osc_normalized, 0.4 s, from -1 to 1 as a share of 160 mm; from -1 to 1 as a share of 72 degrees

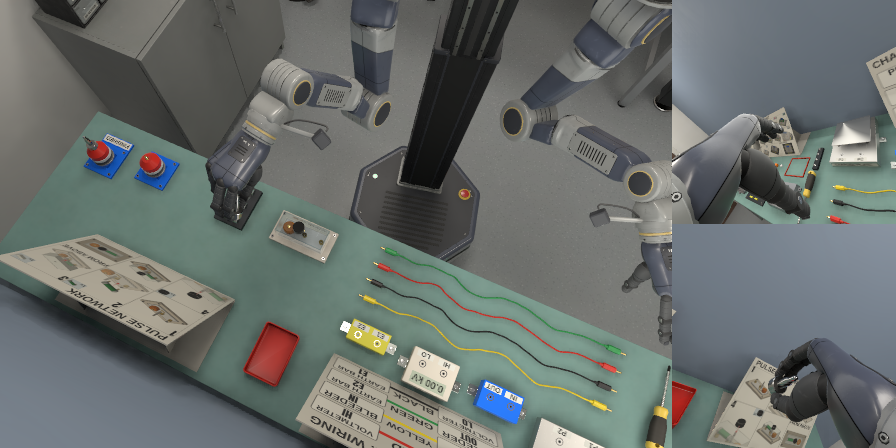R 508 -380 403, 46 -19 -87, 81 -32 50, 17, tips 15 29 124, 23 62 125, 7 60 126, -10 42 56, -22 42 51. L 506 382 322, 46 19 -87, -80 -33 -50, 96, tips 15 12 123, 21 -106 124, 4 -106 125, -13 -107 122, -28 -104 102. Base. Camera 768 -118 1181, -33 -9 -94, -23 97 -2

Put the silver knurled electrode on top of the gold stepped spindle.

[-0.005, 0.025, 0.009, -0.002, 0.000, 0.000, 0.95, 0.000, 0.000, 0.000, 0.000, 0.000, 0.000, 0.000, 0.000, 0.000, 0.000, 0.000, 0.000, 0.000, 0.000, 0.000, -0.004, 0.024, -0.006, -0.003, -0.001, 0.000, -1.00, 0.000, 0.000, 0.000, 0.000, 0.000, 0.000, 0.000, 0.000, 0.000, 0.000, 0.000, 0.000, 0.000, 0.000, 0.000, 0.033, -0.128, -0.037]
